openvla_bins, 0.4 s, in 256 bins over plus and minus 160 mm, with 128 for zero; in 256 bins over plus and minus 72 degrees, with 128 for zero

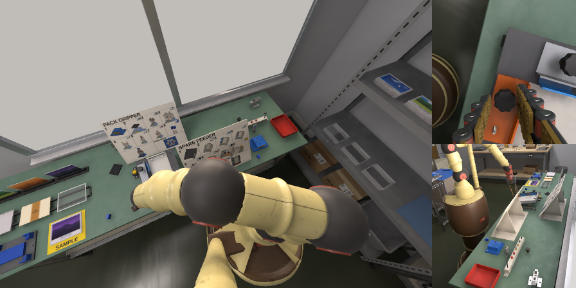R -294 273 822, -9 30 95, -66 -73 17, 34. Base. Camera 948, 0 -48 -88

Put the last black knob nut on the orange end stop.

128 128 129 128 128 128 68 128 128 128
